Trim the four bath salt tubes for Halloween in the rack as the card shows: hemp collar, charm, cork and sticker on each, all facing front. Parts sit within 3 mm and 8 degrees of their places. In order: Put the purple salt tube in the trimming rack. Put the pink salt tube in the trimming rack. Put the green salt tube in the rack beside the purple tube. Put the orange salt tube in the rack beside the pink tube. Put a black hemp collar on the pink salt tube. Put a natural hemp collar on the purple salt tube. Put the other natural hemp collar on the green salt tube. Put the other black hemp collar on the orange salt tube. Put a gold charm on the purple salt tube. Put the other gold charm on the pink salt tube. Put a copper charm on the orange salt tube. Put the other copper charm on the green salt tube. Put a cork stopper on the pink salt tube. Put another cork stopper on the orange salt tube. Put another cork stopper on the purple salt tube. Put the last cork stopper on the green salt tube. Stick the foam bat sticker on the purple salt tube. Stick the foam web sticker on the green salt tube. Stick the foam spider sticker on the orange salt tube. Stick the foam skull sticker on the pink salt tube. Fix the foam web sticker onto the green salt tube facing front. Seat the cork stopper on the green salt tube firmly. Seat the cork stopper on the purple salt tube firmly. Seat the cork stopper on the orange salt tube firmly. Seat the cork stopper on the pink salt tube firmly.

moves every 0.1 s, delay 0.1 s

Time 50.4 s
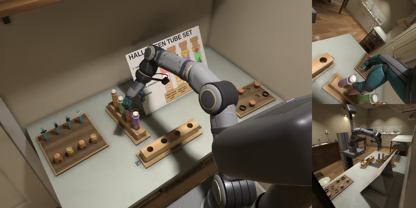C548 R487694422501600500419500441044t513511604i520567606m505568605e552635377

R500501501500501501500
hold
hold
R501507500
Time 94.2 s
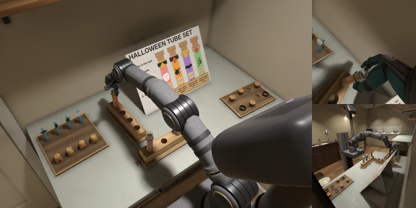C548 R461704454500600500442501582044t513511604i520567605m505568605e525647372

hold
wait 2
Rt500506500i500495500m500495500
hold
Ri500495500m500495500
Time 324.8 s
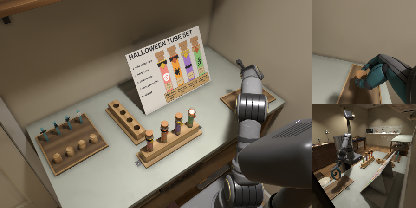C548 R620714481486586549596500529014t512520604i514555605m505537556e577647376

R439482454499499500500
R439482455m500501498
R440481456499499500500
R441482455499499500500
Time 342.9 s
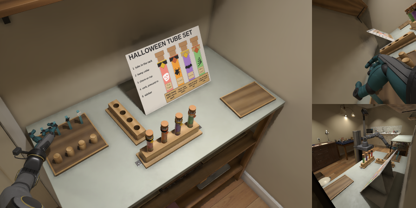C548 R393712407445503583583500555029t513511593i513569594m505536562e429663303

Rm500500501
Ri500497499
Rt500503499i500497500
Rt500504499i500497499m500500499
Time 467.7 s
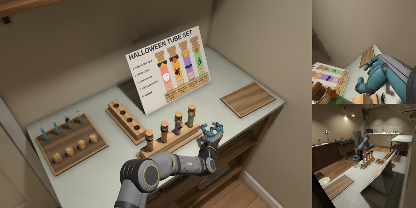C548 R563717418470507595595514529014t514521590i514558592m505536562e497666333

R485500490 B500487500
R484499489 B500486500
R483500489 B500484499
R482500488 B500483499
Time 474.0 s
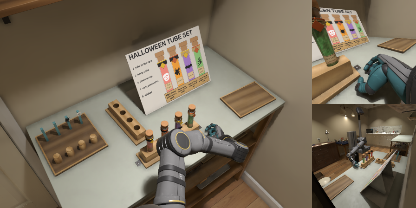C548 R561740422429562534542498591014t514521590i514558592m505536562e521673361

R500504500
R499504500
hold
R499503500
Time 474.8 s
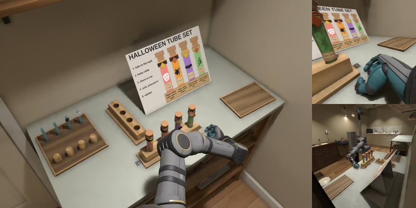C548 R561742422429562534542498591014t514521590i514558592m505536562e522674361

hold
R499502500
R499499500
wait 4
R500500501
hold
R500499501
R500498500
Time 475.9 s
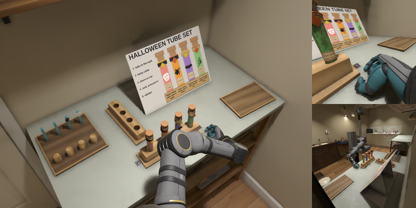C548 R561742422429562534542498591013t514521590i514558592m505536562e522674361

R499497500
R499495500
R499493500
R499491500
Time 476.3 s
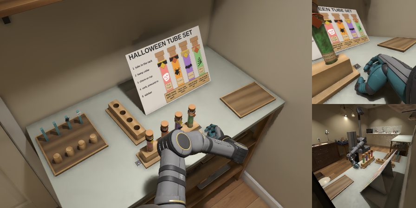C548 R561741422429562534542498591013t514521590i514558592m505536562e522673361

R499491500t500499501
R499492500
hold
hold
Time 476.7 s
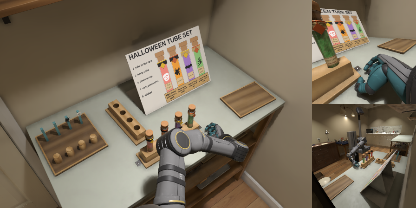C548 R561739422429562534542498591014t514520591i514558592m505536562e521672361

hold
R500499500
Rt500501499
hold
R501499500500500498500
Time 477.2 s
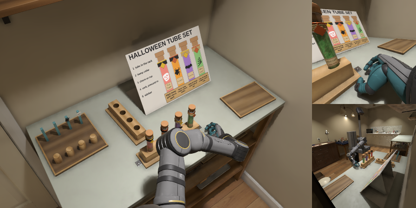C548 R561738422429562534542498591014t514520591i514558592m505536562e521671361

R503497501499499494500
R506495502498497489500
R508494503496496484500
R510495503495495481500
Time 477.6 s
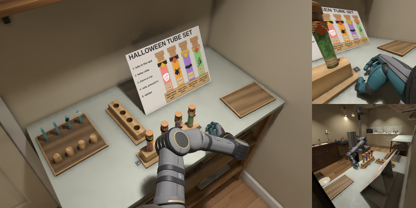C548 R562738422432566532540496591013t514521590i514558592m505536562e520671361

R510495503494495479500
R511495502495495478500
R511495503495495478500e485502500
R512495503495495477500t501500500e485503500
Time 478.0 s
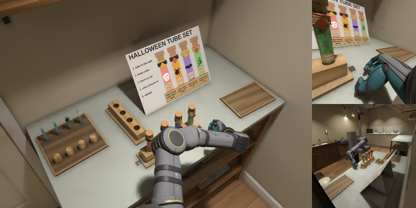C548 R566737423447581525534494594013t514521590i514558592m505536562e517670361

R512496503494495477500e485505500
R512497502494495477500e486506500
R511498502494495478500
R511499502494495478500
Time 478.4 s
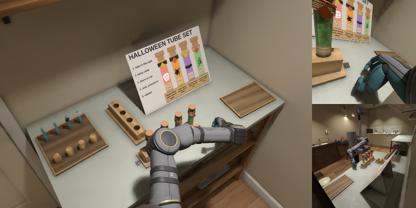C548 R569736423464591519528492596013t515521590i514558592m505536562e513671361

R510499503494495478500
R510501503494495477500t499500500
R509502504495495477500
R509503503495495477500
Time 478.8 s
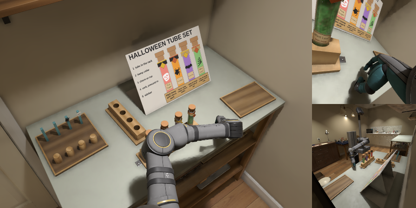C548 R574736424488599511520492598013t515521590i514558592m505536562e509673361

R509505503495494478500
R509504502494495478500t500499500e485516498
R509505502494495478500e485517497
R508504502495495479500e485518496
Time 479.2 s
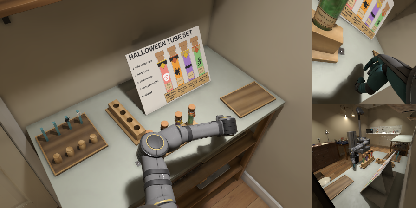C548 R577737425507600506514493599013t514521590i514558592m505536562e505677360

R507504501496496481500
R505502501497497486500t500500501
R503502501498498491500
hold
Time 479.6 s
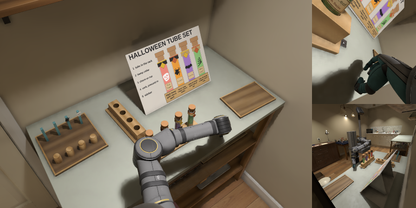C548 R580738425527596502508496600014t514520590i514558592m505536562e501682359

hold
hold
R500500500t500501499
R499502499
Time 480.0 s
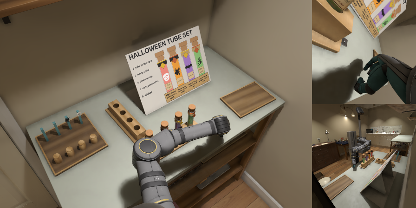C548 R580739425531595501507496600014t514520591i514558592m505536562e500682359

R498503498
R496505498
R495504499
R494504500
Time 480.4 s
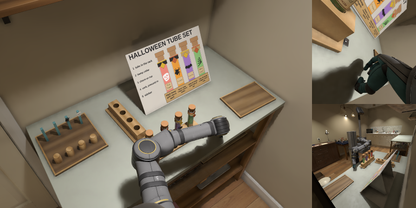C548 R580740425531595501507496600013t514521590i514558592m505536562e500683359

R494503500
R494502500
R495502500t501500500
R495502500
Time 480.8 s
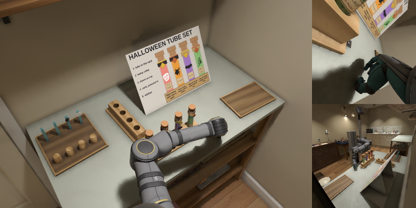C548 R578741425531595501507496600013t514521590i514558592m505536562e498683358

R495502500
R495502501
R495501501
R494501501t500499500
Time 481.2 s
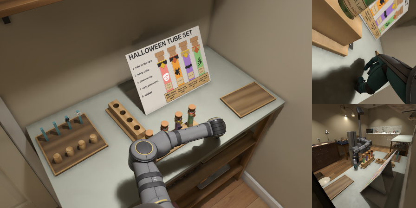C548 R577741425531595501507496600013t515521590i514558592m505536562e497683358

R494501501
R494501501
R494501500
R494501500
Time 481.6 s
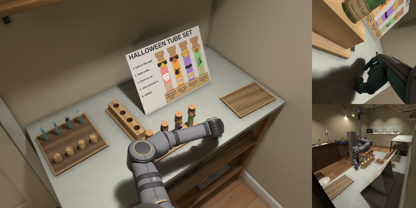C548 R575742425531595501507496600014t515520590i514558592m505536562e496683358

R494501500
R494501500
R494501501
R495501501
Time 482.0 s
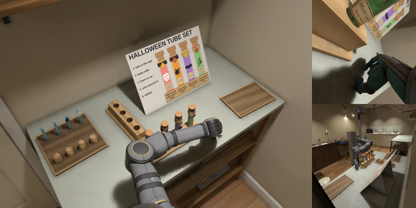C548 R573742425531595501507496600014t515520590i514558592m505536562e495683357

R495501501
R496502500
R495502500
Re497503499
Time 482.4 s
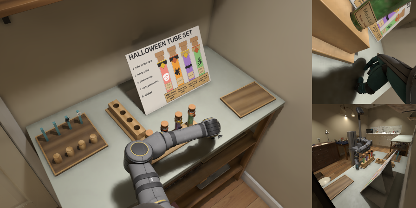C548 R572743425531595501507496600014t515520590i514558592m505536562e494683357

R497501501
R500500500t500500501
R500499500t500500501i500501500
R501499500
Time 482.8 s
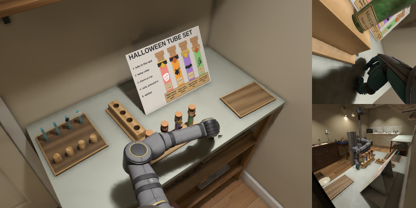C548 R571743425531595501507496600014t514521590i514558591m505536562e493684356

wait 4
R500496500500500501500
R501491500500501502500
R503488499502502506500
R505488499504504511500
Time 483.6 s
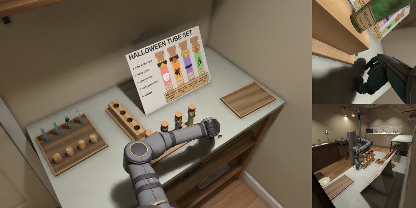C548 R571742425530595501507496600014t514521591i514558591m505536562e493683357

R508490498506506517500
R510492497507507521500
R512492497508508523500
R513492497508508524500e531485507
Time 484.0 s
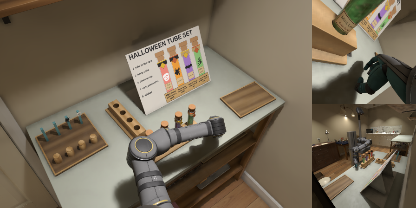C548 R573739425517598505513493599014t514521591i514558591m505536562e498678358

R513492496508509525500e532487506
R513492496508509525500e532491505
R513493496509509525500
R513496495509509524500
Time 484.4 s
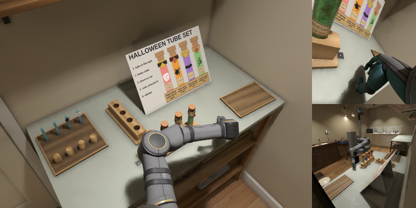C548 R576737424493599512524490597014t514521591i514558592m505536562e507674360

R513499495509508524500
R513501496509508524500
R513503496508508525500
R512504497509509525500
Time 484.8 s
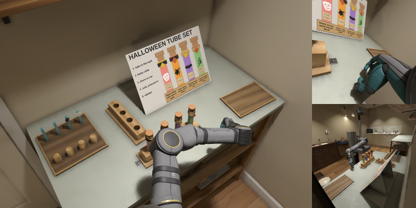C548 R579736423470593523535489593014t514521591i514558591m505536562e517672361

R511505496508509525500
R511505496509509524500
R511505496509508524500
R511505497508508523500
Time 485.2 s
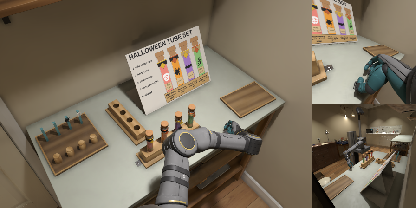C548 R582737422450580534546492588014t514521591i514558591m505536562e527672360

R510505497507507521500
R508505497506506518500
R505503498504504512500
hold
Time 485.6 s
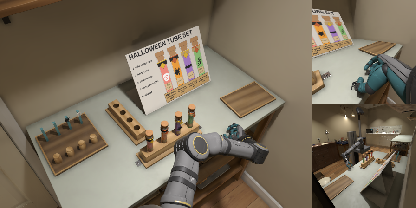C548 R585738421436563544554496584014t514521591i514558591m505536562e536674359

R501500500
Re498503501
hold
hold
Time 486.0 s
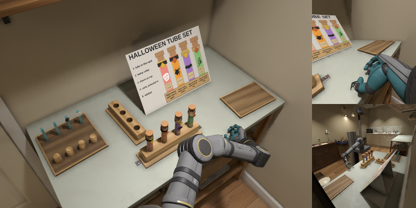C548 R585738421434559546556498583014t514521591i514558591m505536562e538675358

hold
hold
R495499502
R491501504
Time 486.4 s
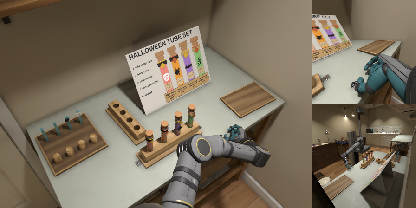C548 R585738421434559546556498583014t514521591i514558591m505536562e537676358

R488503505
R488504506
R490505505
R492504505
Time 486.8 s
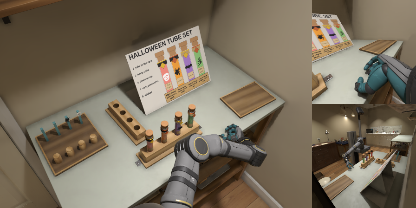C548 R583739422434559546556498583014t514521591i514558591m505536562e535676359

R495503503
hold
hold
hold
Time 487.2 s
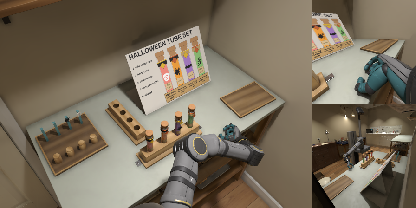C548 R581740424434559546556498583014t514521591i514558592m505536562e534676359

hold
hold
R500501500
R500502500
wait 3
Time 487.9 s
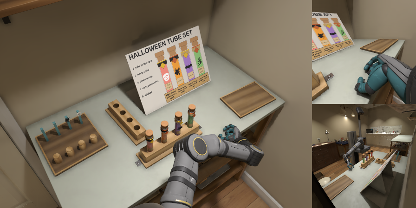C548 R581741424434559546556498583014t514521591i514558591m505536562e534676359

hold
R500501501
R501501501500501500500
R502502501
R501502501
hold
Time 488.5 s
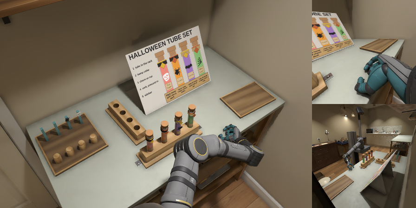C548 R581741424434559547556498583014t514521591i514558591m505536562e535676359

R500502500
hold
R500502500
hold
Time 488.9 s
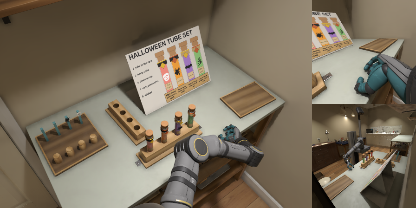C548 R582742424434559547557498582014t515521591i514558592m505536562e535677359

R500502500
R499498500t499500499
hold
Rt498500499
Rt499500500
hold
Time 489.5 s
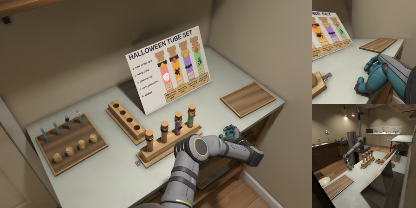C548 R581742424434559547557498582014t514521590i514558592m505536562e535677359

hold
hold
R500498501
hold
